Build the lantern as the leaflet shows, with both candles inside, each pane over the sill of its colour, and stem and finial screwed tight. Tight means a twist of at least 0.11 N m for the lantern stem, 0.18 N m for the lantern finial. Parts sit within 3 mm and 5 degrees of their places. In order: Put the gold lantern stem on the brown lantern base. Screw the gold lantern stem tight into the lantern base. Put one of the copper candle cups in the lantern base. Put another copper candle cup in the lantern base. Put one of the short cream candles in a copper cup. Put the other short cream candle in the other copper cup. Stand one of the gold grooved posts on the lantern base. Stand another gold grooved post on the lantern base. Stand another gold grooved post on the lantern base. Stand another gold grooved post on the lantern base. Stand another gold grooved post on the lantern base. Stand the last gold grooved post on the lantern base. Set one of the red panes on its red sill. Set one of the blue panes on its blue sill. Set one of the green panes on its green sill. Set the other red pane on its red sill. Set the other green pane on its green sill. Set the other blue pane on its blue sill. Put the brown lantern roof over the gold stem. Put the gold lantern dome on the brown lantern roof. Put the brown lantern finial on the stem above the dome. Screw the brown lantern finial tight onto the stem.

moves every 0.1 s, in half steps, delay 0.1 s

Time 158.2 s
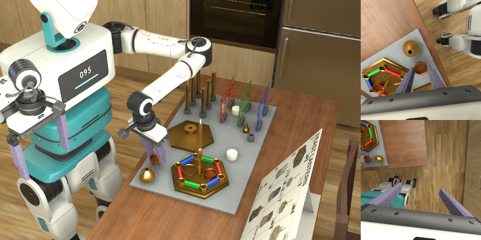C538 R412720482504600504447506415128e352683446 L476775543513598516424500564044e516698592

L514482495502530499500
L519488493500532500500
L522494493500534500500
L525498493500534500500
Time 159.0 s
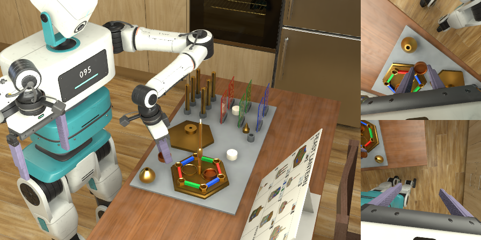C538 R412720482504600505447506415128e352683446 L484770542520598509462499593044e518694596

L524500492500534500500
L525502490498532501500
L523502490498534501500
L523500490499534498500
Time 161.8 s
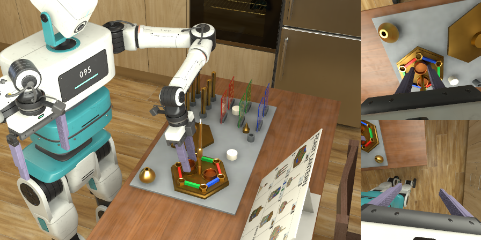C538 R412720482504600504447506415128e352683446 L505774537520598493536500593044e520695609

L502506499
L500506500
L500506500
L500506500
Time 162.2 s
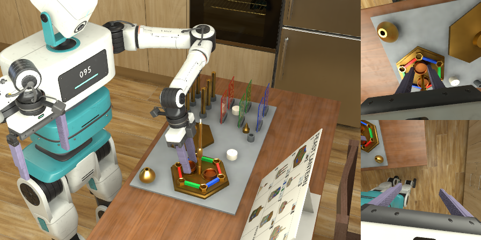C538 R412720482504600504447506415128e352683446 L505775537520598493536500593044e520696609

L500506500
L500506500
L500506500
L500506500
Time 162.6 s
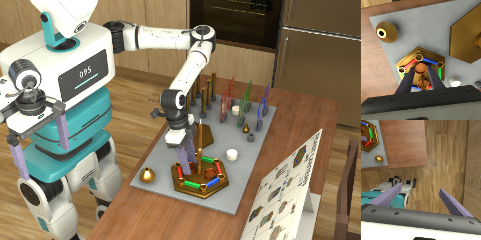C538 R412720482504600505447506415128e352683446 L505776537520598493536500593044e520697608

L500504500
L500504500
L500506500
L500500500
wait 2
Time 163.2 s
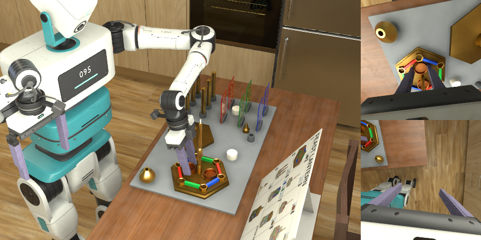C538 R412720482504600504447506415128e352683446 L505777537520598493536499593044e520697608

hold
hold
hold
L502502499
L502504499
hold
L500506500
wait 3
L500504500500500500514
L500500500500500500506
hold
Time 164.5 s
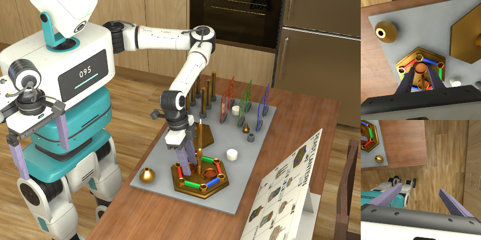C538 R412720482504600504447506415128e352683446 L505777537520598493536499593044e520697608

hold
L500500500500500500496
hold
hold
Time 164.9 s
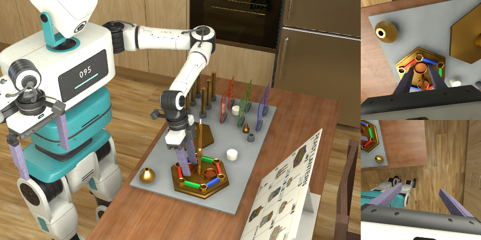C538 R412720482504600505447506415128e352683446 L505777537520598493536499593050e520697608

hold
L500500500500500500496
hold
hold
L500494500500500500506
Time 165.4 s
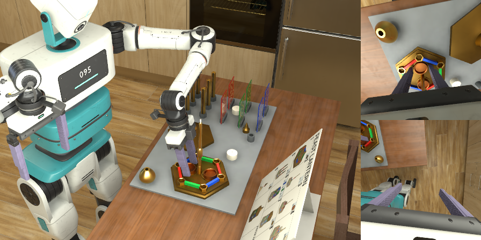C538 R412720482504600504447506415128e352683446 L505777537520598493536499593054e520697608

L499486498
L500470500
L500458503
L501446512
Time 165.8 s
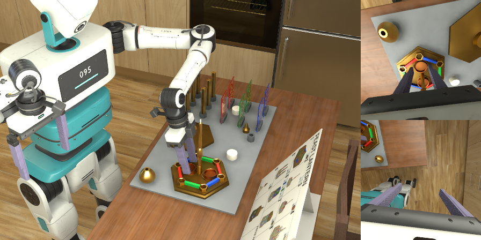C538 R412720482504600504447506415128e352683446 L505775537520598493536499593050e520695608

L506440524
L510446543
L514458557
L517468565
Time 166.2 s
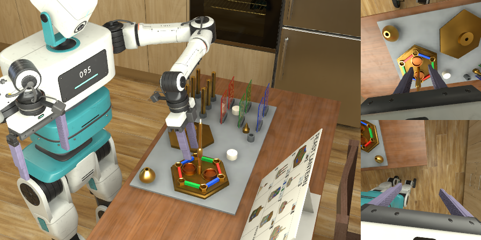C538 R412720482504600505447506415128e352683446 L506761542520598493536500593050e520690615

L523474568
L530478565
L538480562501500502496
L542480561502498503500
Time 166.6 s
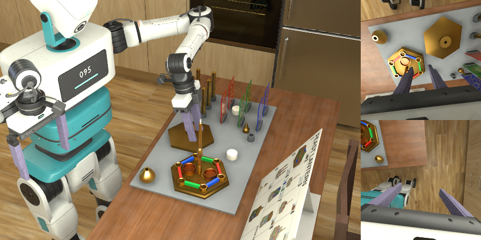C538 R412720482504600505447506415128e352683446 L511755557520598492536500593050e519688632

L544480560
L544480560502500503506e478496557
L545480561
L546480560501498502500
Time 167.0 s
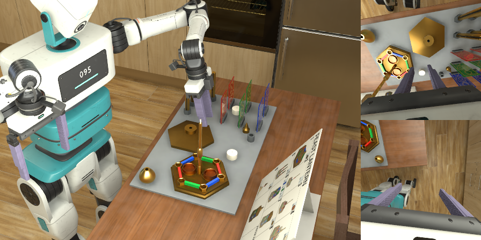C538 R412720482504600505447506415128e352682446 L521750570518598493536500593046e514689647

L545480559
L544480557504498502500
L541480559
L539486561501500502500
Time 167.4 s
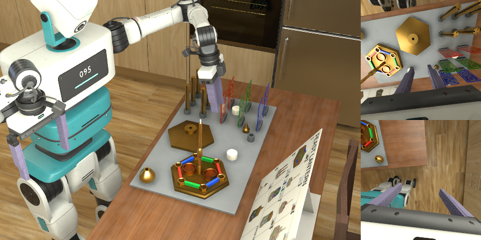C538 R412720482504600505447506415128e352682446 L531746583516599495535500594046e509690657

L539492566501500502500
L539498566
L539500566
L537500567
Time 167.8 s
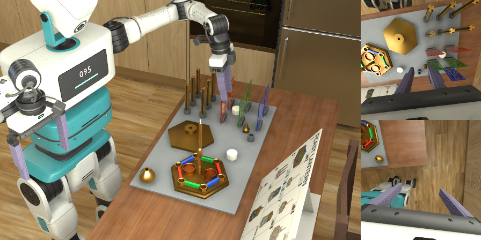C538 R412720482504600505447506415128e352682446 L538744596515599495535500594046e504692666

L535500569
L535502569
L536506566
L531522557
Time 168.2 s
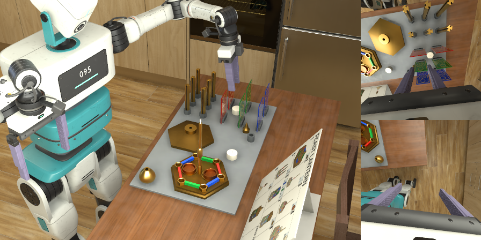C538 R412720482504600505447506415128e352682446 L547744612515599495535499594046e498694673

L524544547
L515562526
L506572508
L501574502
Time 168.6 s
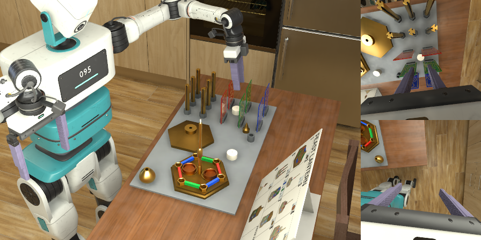C538 R412720482504600505447506415128e352682446 L553751622515599495535499594046e494696676

L500570500
L497560500
L497548500
L497532500
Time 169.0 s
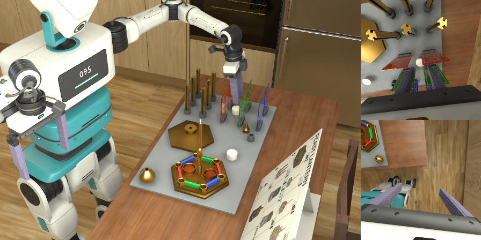C538 R412720482504600504447506415128e352682446 L553768623515599496535499594046e493698677

L500518500
L500508500
hold
L500500500
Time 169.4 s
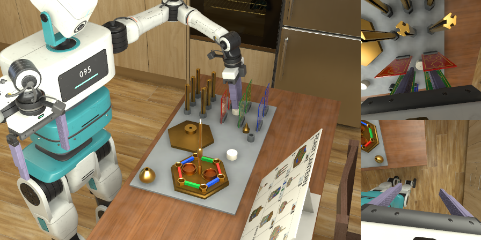C538 R412720482504600504447506415128e352682446 L553773623515599496534499594046e493698677

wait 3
L501502502
L500506503
L498510501
L497514500
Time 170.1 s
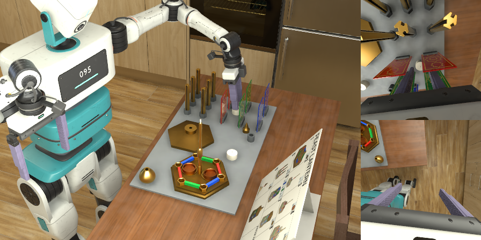C538 R412720482504600505447506415128e352682446 L553774623515599495535499594046e493698677

L497516500
L498516501
L498514501
L500512500
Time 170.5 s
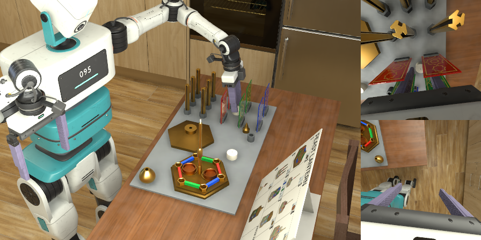C538 R412720482504600505447506415128e352682446 L552777623515599496535499594046e493698677

L500510500
L498508501
L498506501
hold
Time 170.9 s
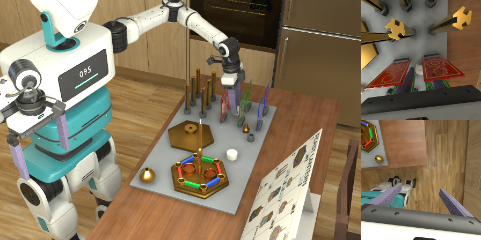C538 R412720482504600505447506415128e352682446 L552779623515599495535499594046e493699677

hold
hold
L500500500500500500496
hold
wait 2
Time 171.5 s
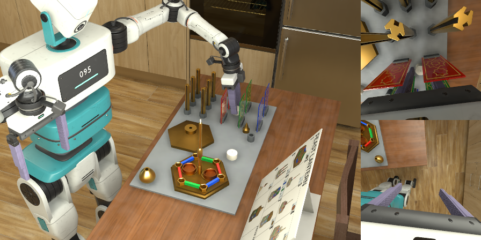C538 R412720482504600505447506415128e352682446 L552779623515599496535499594042e493699677

L500500500500500500496
hold
L500500500500500500496
hold
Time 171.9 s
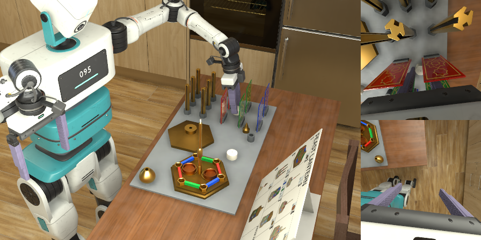C538 R412720482504600505447506415128e352682446 L552779623515599495534499594036e493699677

L500500500500500500496
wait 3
L500492500
L502484499
L502472499
L502458499
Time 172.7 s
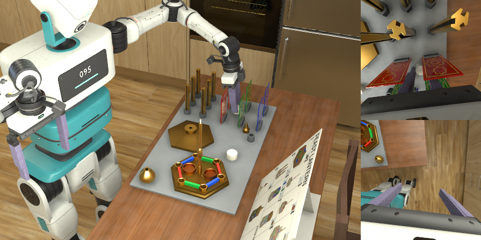C538 R412720482504600504447506415128e352682446 L552778623515599495535499594036e493698677

L502444499
L502436499
L500430500
L500426500
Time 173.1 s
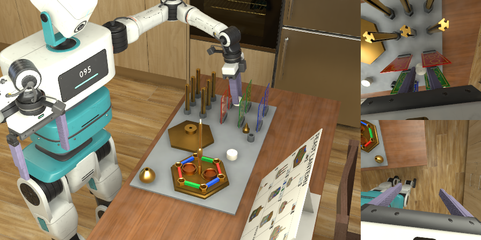C538 R412720482504600504447506415128e352682446 L552766623515599495535499594036e493698677

L503426500
L500430497
L495434486501500502500
L488442474
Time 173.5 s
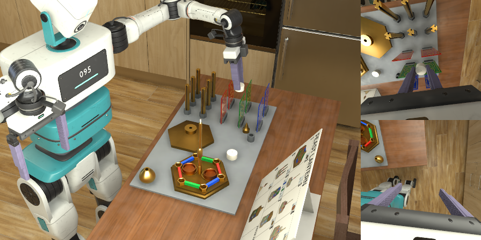C538 R412720482504600504447506415128e352682446 L552750623515599495534499594036e494696676

L475464458
L467484444
L462496438
L460502435
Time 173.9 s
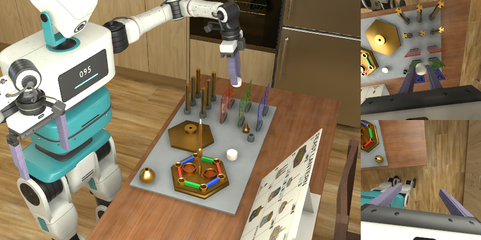C538 R412720482504600504447506415128e352682446 L548741614515599496534499594036e498695673

L461502437e520490474
L462500438
L462500438
L464506440
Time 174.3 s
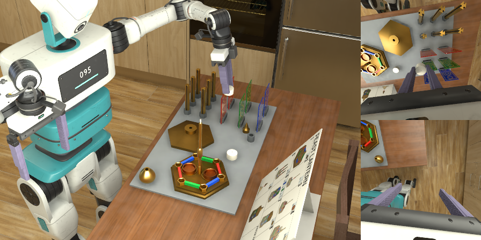C538 R412720482504600504447506415128e352683446 L540741602515599496534498594036e503693667

L462512441
L460518442
L460524445
L460528445
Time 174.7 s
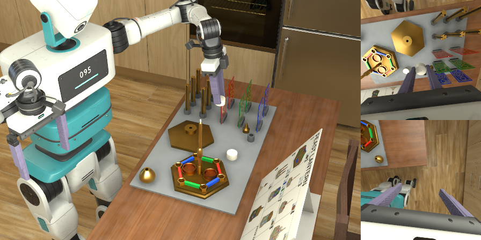C538 R412720482504600504447506415128e352683446 L530744587515599496534498594036e509692659

L460528445
L460528445
L460528445e522498453
L460528445
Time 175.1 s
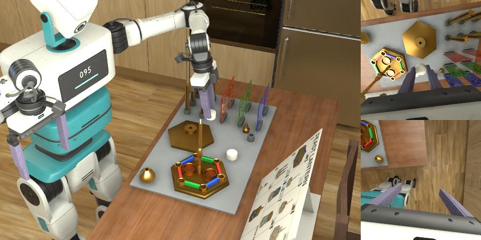C538 R412720482504600504447506415128e352683446 L522750575515599496534498594036e514693649

L460528448
L458530449
L461528447
L466528446
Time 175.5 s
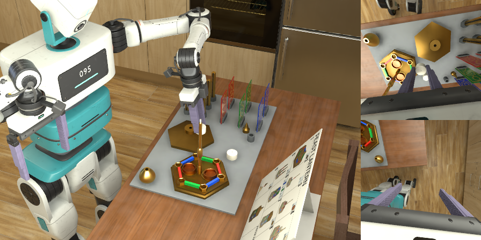C538 R412720482504600504447506415128e352682446 L513756563515599496534498594036e518694637

L470524442e511502439
L474522440
L478520436
L484520437
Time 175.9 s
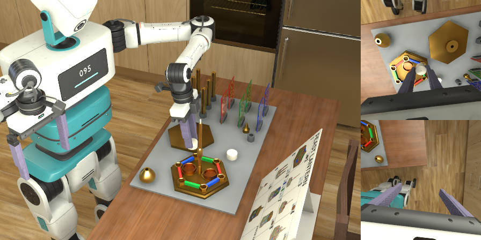C538 R412720482504600504447506415128e352682446 L506762550515599496534499594035e521695622

L490522447
L496524462
L504520479
L505514491
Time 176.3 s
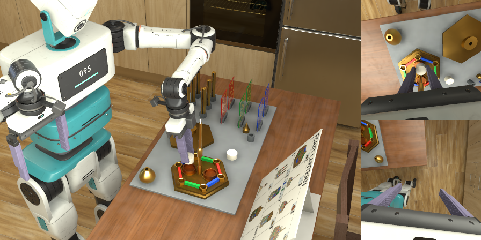C538 R412720482504600504447506415128e352682446 L503767539515599496534498594035e520698610

L503508498
hold
hold
hold
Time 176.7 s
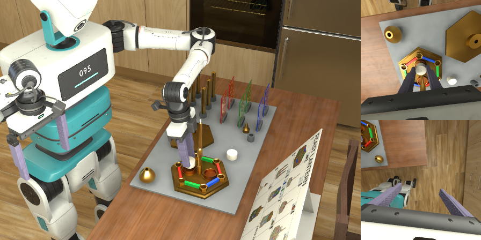C538 R412720482504600505447506415128e352682446 L504769538515599496534499594035e520699609

hold
L500500500
L500502500
L500504500
L499506498
L499506498
L499506498
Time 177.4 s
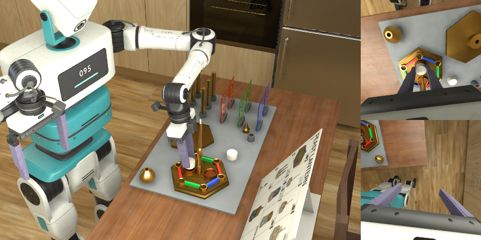C538 R412720482504600505447506415128e352682446 L504770537515599496534499594035e520699609

L502506499
L500506500
L500508500
L500508500
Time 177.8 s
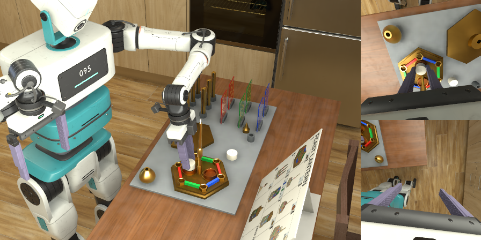C538 R412720482504600505447506415128e352682446 L504771537515599496534499594035e520700609

L499506498
L499506498
L500508500
L501510502
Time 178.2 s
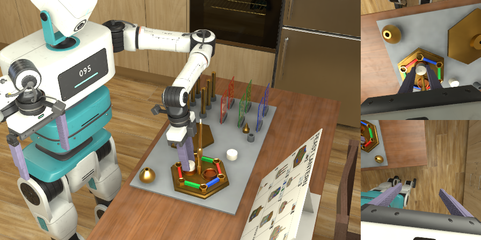C538 R412720482504600505447506415128e352682446 L504773537515599496534499594035e520701608

L501508502
L500500500
L500498500
hold
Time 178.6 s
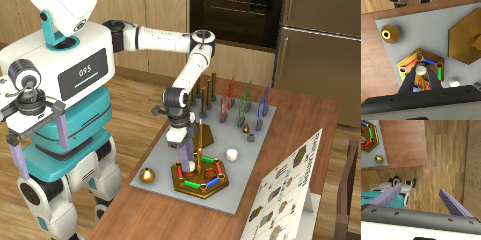C538 R412720482504600504447506415128e352682446 L504774537515599496534499594035e520701609

hold
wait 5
L498502501
hold
hold
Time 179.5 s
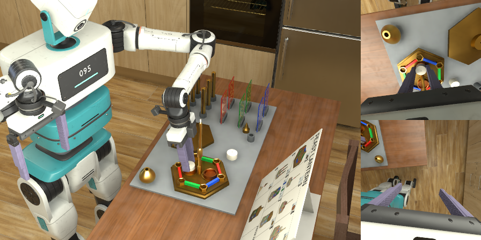C538 R412720482504600505447506415128e352682446 L504774537515599496535499594035e520701609

hold
hold
hold
L500502500
L500504500
hold
hold
L500502500500500500514
L500500500500500500509
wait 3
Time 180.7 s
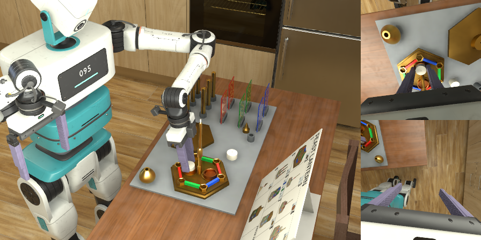C538 R412720482504600505447506415128e352682446 L504774537515599496534499594049e520701609

hold
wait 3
L500496500
L500492500
L498484501
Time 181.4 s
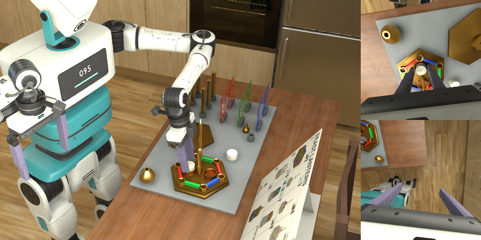C538 R412720482504600505447506415128e352682446 L504774537515599496534499594044e520701609

L498476501
L498468501
L497462502
L497460502
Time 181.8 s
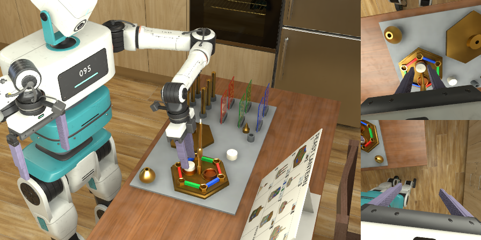C538 R412720482504600505447506415128e352682446 L503769537515599495534499594044e520699609

L496458501
L496458501
L495460504
L501460512500496500500
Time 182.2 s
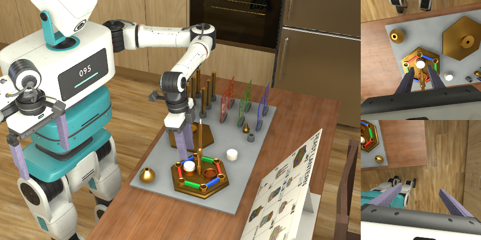C538 R412720482504600505447506415128e352682446 L502759538515599495534499594044e520694609

L506464518500490500500
L511470527500478500500
L514478532500468500500
L517484535503464500500
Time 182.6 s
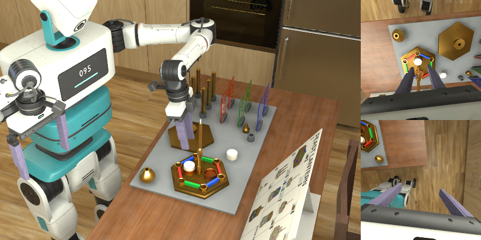C538 R412720482504600505447506415128e352682446 L503751542515599496526499597044e520691612

L519490538503464500500
L519494538502464499500
L520494535502464499504
L523494536502464499500
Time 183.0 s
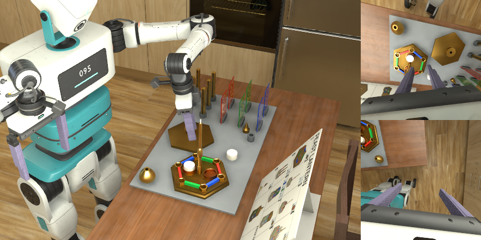C538 R412720482504600505447506415128e352682446 L506749549516599502499498600044e520690618

L524496534500464500500
L528496534500464500500
L534496527502464499500
L537498522502464499500
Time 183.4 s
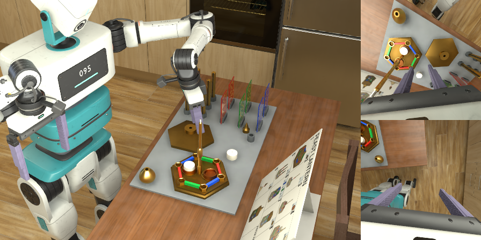C538 R412720482504600505447506415128e352682446 L511748555515599506471498596048e520689623

L538500516502464499500
L541504511502464499500
L542506505500464497500e499494496
L541504504500464497500
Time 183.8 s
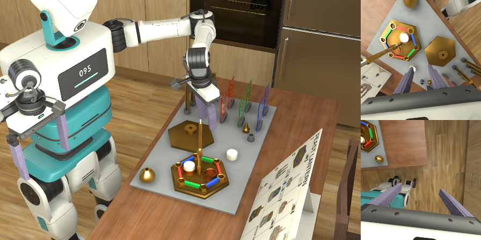C538 R412720482504600504447506415128e352682446 L520748557513599511446497584048e520690625

L539502505502464499500
L538504506502466499500
L539506505500466497500
L539508505499464498500
